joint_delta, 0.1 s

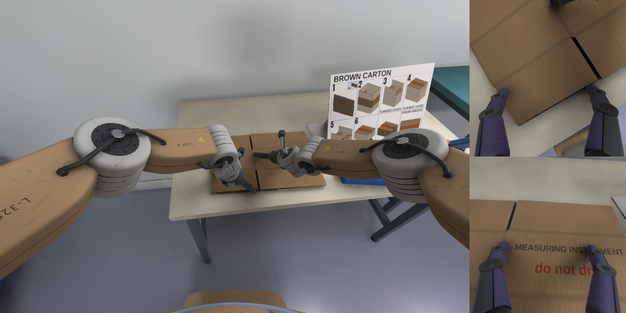R joints 72 5 -127 49 -16 -26 -137, 624 -154 26, 73 6 -69, 9 -100 1, 126, tips 0 -73 147, 0 74 147. L joints 77 -16 -122 45 -47 -7 -138, 491 1 21, 34 -10 -93, -42 -91 -6, 126, tips 0 73 146, 0 -74 147. Torso joints 552. Base. Head 0 50. Camera 96 -1 637, 64 0 -77, 0 -100 0

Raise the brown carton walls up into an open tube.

R497495499493494499499500t500500500i500500500 L488497522468494497466500t500501499i500500500 B500500500
